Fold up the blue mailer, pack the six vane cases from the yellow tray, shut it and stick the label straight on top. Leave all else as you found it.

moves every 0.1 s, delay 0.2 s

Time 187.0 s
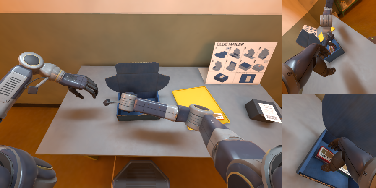C553 R479651341500600500495500600074t515502624i521591626m504591626r487592621l473592608e558607298 L432614331514599500401514498051t515486624i521420625m504419625r488419622l472417609e377581262 E500553

R501463499e498485512
R509454497e504482513
R523460493
R538475489
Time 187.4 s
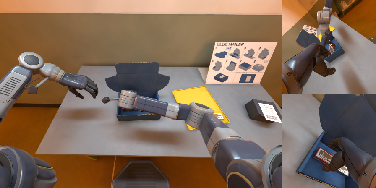C553 R479640341499600500495500600074t515502624i521591626m504591626r487592621l472593608e559603302 L432614331514599500401514498051t515486624i521420625m504419625r488419622l472417609e377581262 E500553

R548489486e539507485
R553497485e544509478
R554500485500501499500e545509472
R554500484e544508466
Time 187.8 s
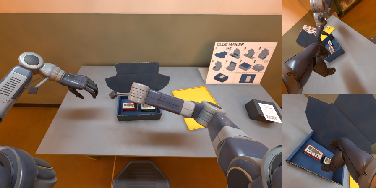C553 R496631336499600500495500600074t515502624i521591626m504591626r487592621l472593608e575605296 L432614331514599500401514498051t515486624i521420625m504419625r488419622l472417609e377581262 E500553

R554500484e543506461
R554500485e542504456
R553500485e540501452
R554500486e537496448
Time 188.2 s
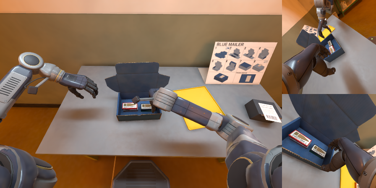C553 R520631330500600501496499600074t515502624i521591626m504591626r487592621l472593608e595608279 L431614331514599500401514498051t515486624i521420625m504419625r488419622l472417609e377581262 E500553

R555499488e533492445
R555499491500501500500e527488445
R555500494
R555500497499501500500
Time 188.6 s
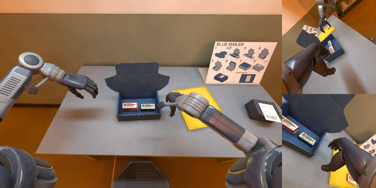C553 R543631324500600501496499600074t515502624i521591626m504591626r487592621l472593608e609605254 L431614331514599500401514498051t515486624i521420625m504419625r488419622l472417609e377581262 E500553

R555500500
R555499502500501500500e509483463
R556500502501502500500e507483467
R555502501
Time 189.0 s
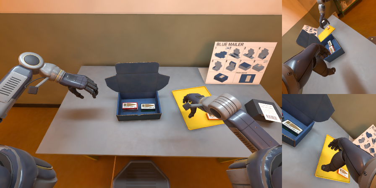C553 R567631324500600500497500600074t515502624i521591626m504591626r487592621l472593608e615598234 L431614331514599500401514498051t515486624i521420625m504419625r488419622l472417609e377581262 E500553

R554505501500501500500
R553512502
R550520502
R546527502500501499500e497501493
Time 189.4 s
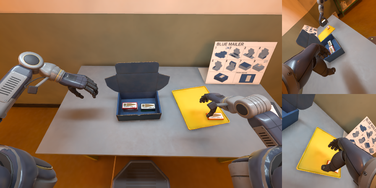C553 R591633325500600500498500600074t515502624i521591626m504591626r487592621l472593608e616593224 L431614331514599500401514498051t515486624i521420625m504419625r488419622l472417609e377581262 E500553

R542533501e496504497
R531528500e496506499
R514513499e498504500
Re500501500
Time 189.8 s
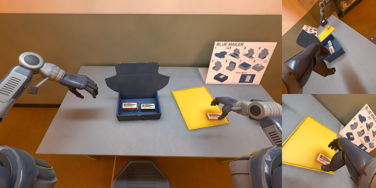C553 R611646326500600500499500600074t515502624i521591626m504591626r487592621l472593608e614595222 L431614331514599500401514498051t515486624i521420625m504419625r488419622l472417609e377581262 E500553

R499499499
hold
R499506499t500509500i500492500m500492500r500491500l500492501
R499519498t500512500i500489500m500488500r500488500l500488501
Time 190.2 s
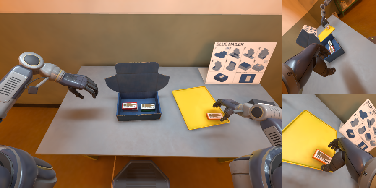C553 R613648326500600500499500600074t515502624i521591626m504591626r487592621l472593608e614595222 L431614331514599500401514498051t515486624i521420625m504419625r488419622l472417609e377581262 E500553

R500526498500501500500t500512500i500489500m500488500r500488500l500488501
R500524498t500511500i500489500m500488500r500488500l500488500
R499516498t500510500i500488500m500488500r500488500l500490500
R500506499t500509500i500494500m500499500r500495500l500496500
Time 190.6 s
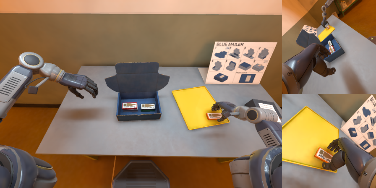C553 R612656326500600500500500600050t515514624i521580626m504579626r487580621l472580609e611600222 L431614331514599500401514498051t515486624i521420625m504419625r488419622l472417609e377581262 E500553

R500501499t500499500i500499500m500499500l500496500
Rt501508499i500496499m501497499r500499500l500497500
Rt501516497i500491498m501493498
Rt502523494i500487497m500493497r500497499
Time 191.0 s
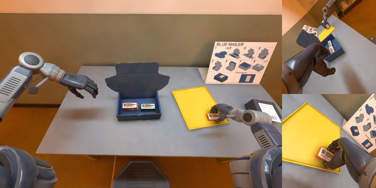C553 R613659326500600500500500600042t515517625i521574626m504574626r487573622l472572609e611601222 L431614331514599500401514498051t515486624i521420625m504419625r488419622l472417609e377581262 E500553

Rm500493498r500497499l500499500
Rt501524494i499487497m500492498l500497500
hold
Rt501523495
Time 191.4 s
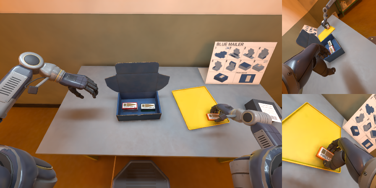C553 R612659326500600500500500600039t516519624i521573625m504573625r487573621l472570609e610600222 L431614331514599500401514498051t515486624i521420625m504419625r488419622l472417609e377581262 E500553

Rr501497500
R500501499
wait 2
R499481499e506490499
R496462499e511483498
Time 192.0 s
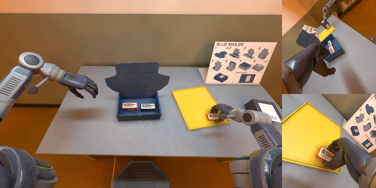C553 R612659326500600500500500600038t515519624i521572625m504572625r488572622l472567609e611601222 L431614331514599500401514498051t515486624i521420625m504419625r488419622l472417609e377581262 E500553

R486454499e510483499
R473457498e508487501
R462463497500499500500e506491504
R454471497e505496508
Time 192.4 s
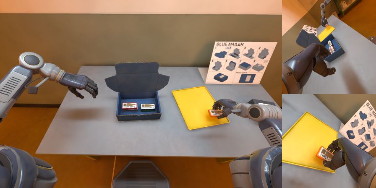C553 R606642325500600500500500600038t516519624i521572625m504572625r488572622l472567609e614594222 L431614331514599500401514498051t515486624i521420625m504419625r488419622l472417609e377581262 E500553

R450479497e503501513
R447487497500499500500e502506518
R445493497e500511523
R445497497500499501500e498514528
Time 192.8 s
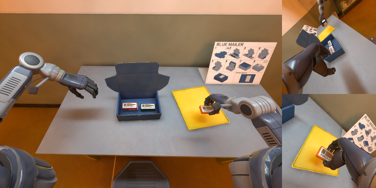C553 R585632324501600500499500600038t516519624i521572625m504572625r488572622l472567609e616594227 L431614331514599500401514498051t515486624i521420625m504419625r488419622l472417609e377581262 E500553

R445499497500499501500e496515534
R445500497500498500500
R445499500
R445500504
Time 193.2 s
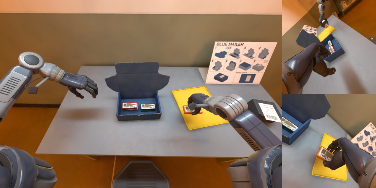C553 R560631323500600500497500600038t516519624i521572625m504572625r488572622l472567609e614601241 L431614331514599500401514498051t515486624i521420625m504419625r488419622l472417609e377581262 E500553

R446500510e477512560
R447500514500499500500e473507561
R449500519t500523494r500496499e468504558
R450500522e464501554
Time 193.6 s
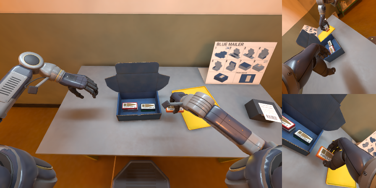C553 R537632327500600500496500600038t516519624i521572625m504572625r488572622l472567609e604606266 L431614331514599500401514498051t515486624i521420625m504419625r488419622l472417609e377581262 E500553

R450500523500499501500e462497549
R452502523e463495542
R460512520
R471525514501499500500
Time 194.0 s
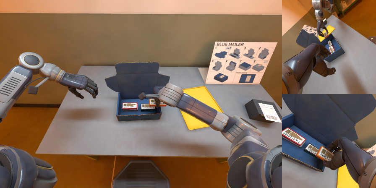C553 R515632338500600499496501600038t516519624i521572625m504572625r487572622l472567609e588605288 L431614331514599500401514498051t515486624i521420625m504419625r488419622l472417609e377581262 E500553

R485536507
R496539501e498512489
R502530499e502508489
R502518499e502505493
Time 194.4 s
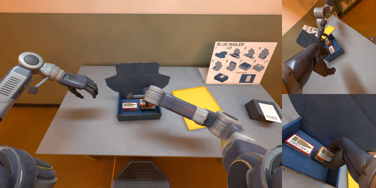C553 R507646342501600500495500600038t516519624i521572625m504572625r487572622l472567609e581609289 L432614331514599500401514498051t515486624i521420625m504419625r488419622l472417609e377581262 E500553

R501508499
hold
hold
R501499499
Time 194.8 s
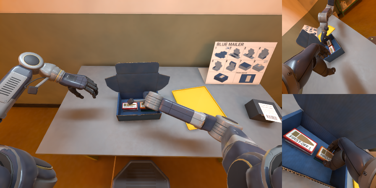C553 R507651342500600500495500600038t515519624i521572625m504572625r487572621l472567609e582610287 L431614331514599500401514498051t515486624i521420625m504419625r488419622l472417609e377581262 E500553

Rt499523495
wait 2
R501500499t499514497i500492498m500496499r500498500
Rt500503500i500499500m500499500r500499500
Rt500499500i500501500m500501500r500501500l500501500
Rt500498500i500503500m500503500r500503500l500503500
Rt500497500i500504500m500504500r500504500l500505500
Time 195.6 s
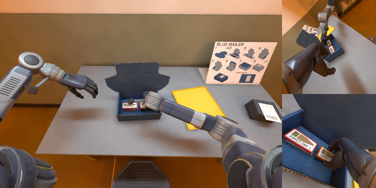C553 R507651342500600500495500600041t515517624i521573625m504573626r487572622l472567609e582610287 L431614331514599500401514498051t515486624i521420625m504419625r488419622l472417609e377581262 E500553

Rt500495500i500506500m500507500r500507500l500509500
Rt500496500r500506500l500513500
Rt500499500
hold
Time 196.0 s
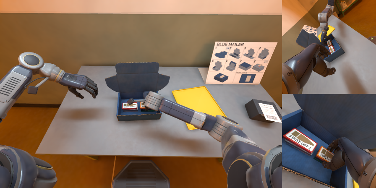C553 R507651342500600500495500600052t515512624i521579625m504580626r487579622l472577609e582610287 L431614331514599500401514498051t515486624i521420625m504419625r488419622l472417609e377581262 E500553

hold
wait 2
R501492499
R501471499
R500453498501500500500e499484517
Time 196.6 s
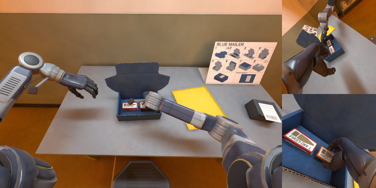C553 R507651342500600500495500600052t515513624i521580625m504581626r487581622l472583609e582610287 L431614331514599500401514498051t515486624i521420625m504419625r488419622l472417609e377581262 E500553

R500446496503499500500e500480519
R501446494505498500500e500481517
R502447491509498500500e501483514
R501448489511497500500e500482513
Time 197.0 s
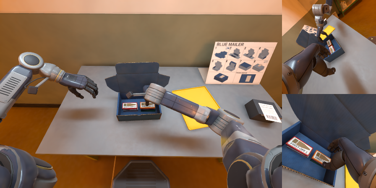C553 R507631341500600504494496600052t515513624i521580625m504581626r487581622l472583609e582603294 L431614331514599500401514498051t515486624i521420625m504419625r488419622l472417609e377581262 E500553

R501448489512497500500e499481514
R501448490512497499500e498479516
R501449492512497499500e497477516
R501450499511497500500e497475514
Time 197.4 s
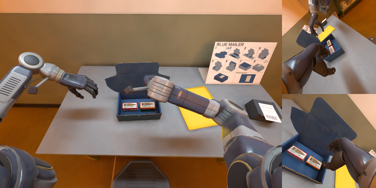C553 R507607338499598520490480597052t515513624i521580625m504581626r487581622l472583609e581594301 L431614331514599500401514498051t515486624i521420625m504419625r488419622l472417609e377581262 E500553

R500454512510497500500e499476512
R500461527509497500500e501480508
R499470539507498500500e502484506
R499476545505499500500e500486505
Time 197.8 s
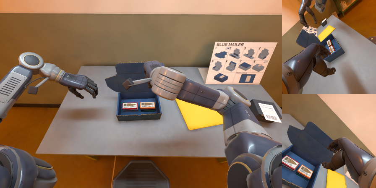C553 R507587341499593536485464592052t515513624i521580625m504581626r487581622l472583609e581584306 L431614331514599500401514498051t515486624i521420625m504419625r488419622l472417609e377581262 E500553

R499478546505499500500e498487505
R499482539504499500500e498490504
R500491520
hold
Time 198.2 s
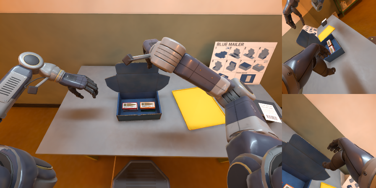C553 R506576361498590543483458589052t515513624i521580625m504581626r487581622l472583609e580578308 L431614331514599500401514498051t515486624i521420625m504419625r488419622l472417609e377581261 E500553

R501500499501500501500
hold
hold
hold
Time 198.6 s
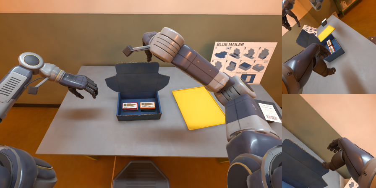C553 R506574364498590544483457588052t515513624i521580625m504581626r487581622l472583609e580578308 L431614331514599500401514498051t515486624i521420625m504419625r488419622l472417609e377581262 E500553

hold
R502500498
hold
hold
hold
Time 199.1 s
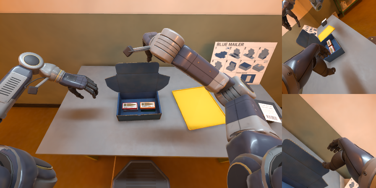C553 R506575364498590544483456588052t515513624i521580625m504581626r487581622l472583609e580578308 L431614331514599500401514498051t515486624i521420625m504419625r488419622l472417609e377581262 E500553

R501511497t500506500i500495500m500494500r500495500l500495500 L513486507507505499500
R501523496 L526473514514510497500
R502527496t500506500i500495500m500494500r500495500 L531468517517512496500
R502526495t500504500i500495500m500494500r500495500l500495500e506515492 L529470516516512497500e506493521
R501523496t500504500i500495500m500494500r500495500l500495500 L518482509510507498500
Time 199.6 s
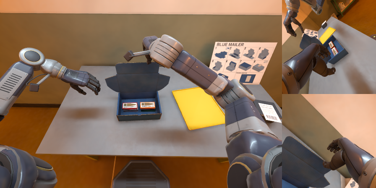C553 R506581364498590544483457588043t515518624i521576625m504576626r487576622l472578609e581584306 L439607336518598512402517510051t515486624i521420625m504419625r488419622l472417609e379580268 E500553

R500519496t500504500i500495500m500494500r500495500l500495500 L506494502
R500511497t500504500i500495500m500494500r500495500l500495500
Rt500504500i500495500m500494500r500495500l500495500
Rt500504500i500495500m500494500r500495500l500495500
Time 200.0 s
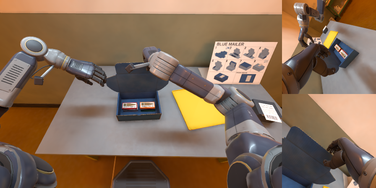C553 R506591362498590544483457588032t515522624i521570625m504569626r487570622l472573609e583588303 L445600340522595522404517520051t515486624i521420625m504419625r488419622l472417609e380578271 E500553

Rt500504500i500495500m500494500r500495500l500495500
Rt499505500i500495500m500494500r500495500l500495500
Rt499505500i500495500m500494500r500495500l500494500
Rt500505500i500495500m500494500r500495500l500494500
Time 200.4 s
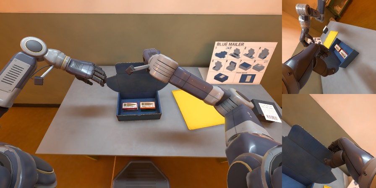C553 R506591362498590544483457588020t516527625i521563625m504561626r487564622l472566609e583589303 L444600340522595522404517520051t515486624i521420625m504419625r488419622l472417609e380578270 E500553

Rt500505500i500495500m500494500r500495500l501494500
Rt500505500i500495500m500494500r500495500l501494500
Rt500505500i500495500m500496499r500494500l500494500
Rt500505500i500494500r500494500l500495500
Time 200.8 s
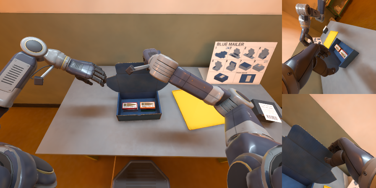C553 R506591362498590544483457588007t515533625i521557626m504554626r487558622l472559609e583588303 L444600340522595522404518520051t515486624i521420625m504419625r488419622l472417609e380578271 E500553

R501500497502500500500t500502500i500496500m500498499r500495500l500496500
R502503490512500500500t501513495i500493497m501495498r500494500l500494500
R502508484522500501500t503527488i499487493m501492496
R502513484526500502500t504535482i499483491m501490495l501497499e514530472
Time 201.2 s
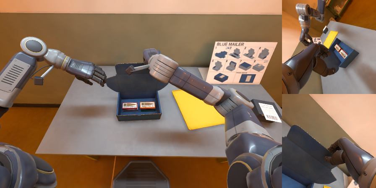C553 R506591362498588547483453587002t515535625i521554626m504551625r487551622l472553610e584591301 L444600340522595522404518520051t515486624i521420625m504419625r488419622l472417609e380578270 E500553

R502518487526500502500t504533483r502493497l503495498e513529469
R502527491524500501500r502492496l504494498e510530467
R502534492519500501500t504529486m501489494e507527469
R501527485510500502500t504529485m501489494r501493497l502497499e504518477
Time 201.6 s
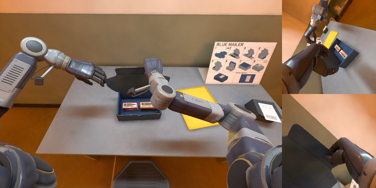C553 R506594357496564577484424563000t515540623i517553624m504551626r487550623l471552610e590603290 L444600340522595522404518520051t515486624i521420625m504419625r488419622l472417609e380579272 E500553

R502513477e503511485 L501499500500501500500
R502506472t505532483i503485493m502491495r501496498e502508489
R503506471e502507490
R503507471e502505490
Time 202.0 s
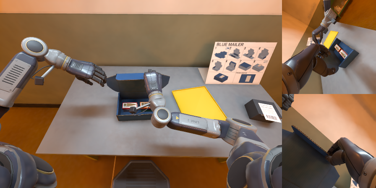C553 R506600349495552585484415551000t515539623i517552624m502550625r487548622l474548609e591609282 L444600340522595522404518521051t515486624i521420625m504419625r488419622l472417609e380579271 E500553

R503509471e501505491
R502512472
R502514473
R502516474
